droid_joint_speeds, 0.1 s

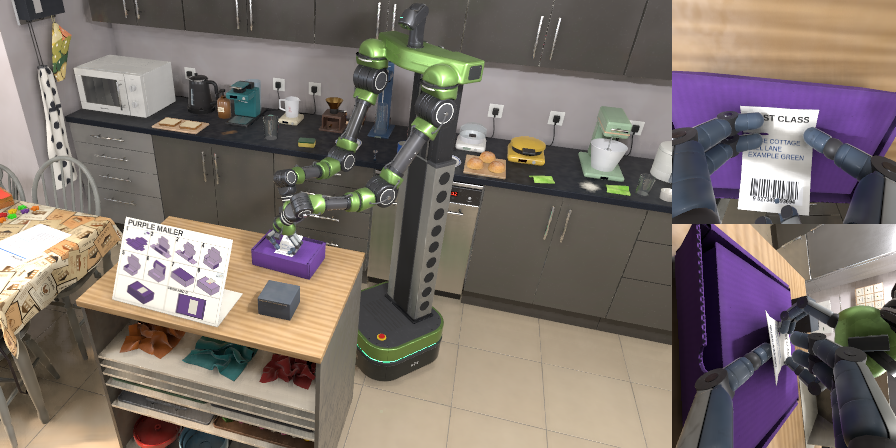R joints -17 21 78 24 -89 -40, 631 91 117, 36 83 -42, 36 30 88, 19, tips 0 -20 145, 12 15 146, -12 16 146. L joints -3 29 70 31 -72 129, 686 138 75, 1 -1 -100, 62 -78 1, 39, tips 0 28 129, 12 -28 131, -12 -28 130. Torso joints 728. Base. Camera 1416 1689 1249, -45 -73 -52, -86 51 4

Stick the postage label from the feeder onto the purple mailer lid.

[0.02, -0.03, 0.03, 0.00, -0.01, -0.02, 0.85, 0.000, 0.000, 0.000, 0.000, 0.000, 0.000, 0.000, 0.000, 0.000, 0.00, 0.00, 0.00, 0.00, 0.00, 0.00, 0.65, 0.000, 0.000, 0.010, 0.000, 0.000, 0.000, 0.000, 0.000, 0.000, 0.000, 0.000, 0.000, 0.00]
